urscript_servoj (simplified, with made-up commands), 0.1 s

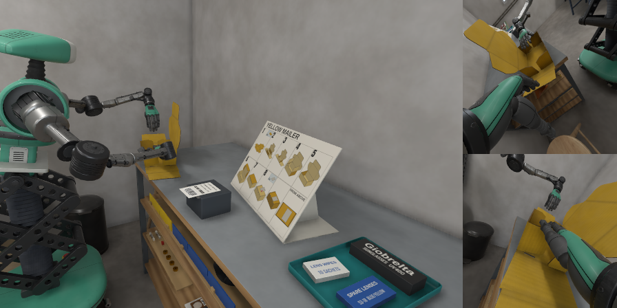R joints 49 58 -50 96 128 -53 -69, 497 -136 795, -1 49 -87, 26 84 47, 30, tips 55 104 74, 27 143 96, 5 153 102, -18 145 98, -40 122 87. L joints 81 37 -42 51 93 -104 -84, 601 284 887, -1 0 -100, 13 99 -1, 96, tips 15 12 123, 21 -106 124, 4 -106 125, -12 -107 121, -27 -102 104. Torso joints 175. Base. Camera 114 -1310 1224, 54 79 -29, 83 -56 4
right: servoj([0.8582, 1.0206, -0.8777, 1.6709, 2.2308, -0.9203, -1.2062])
right: rq_move(177)
right: set_thumb([0.055, 0.104, 0.074])
right: set_index([0.027, 0.143, 0.096])
right: set_middle([0.005, 0.153, 0.102])
right: set_ring([-0.018, 0.145, 0.098])
right: set_little([-0.040, 0.122, 0.087])
left: servoj([1.4184, 0.6395, -0.7408, 0.8972, 1.6217, -1.8223, -1.4727])
left: rq_move(0)
left: set_thumb([0.015, 0.012, 0.123])
left: set_index([0.021, -0.106, 0.124])
left: set_middle([0.004, -0.106, 0.125])
left: set_ring([-0.012, -0.107, 0.121])
left: set_little([-0.027, -0.102, 0.104])
set_torso([0.175])
set_base([0.000, 0.000, 0.0000])

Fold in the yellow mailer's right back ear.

right: servoj([0.8604, 1.0108, -0.8852, 1.6539, 2.2303, -0.9307, -1.1987])
right: rq_move(175)
right: set_thumb([0.054, 0.104, 0.074])
right: set_middle([0.005, 0.153, 0.101])
right: set_little([-0.041, 0.122, 0.086])
left: servoj([1.4244, 0.6345, -0.7459, 0.8883, 1.6121, -1.8199, -1.4830])
left: set_ring([-0.012, -0.106, 0.121])
left: set_little([-0.028, -0.104, 0.102])
set_base([0.000, 0.000, 0.0003])
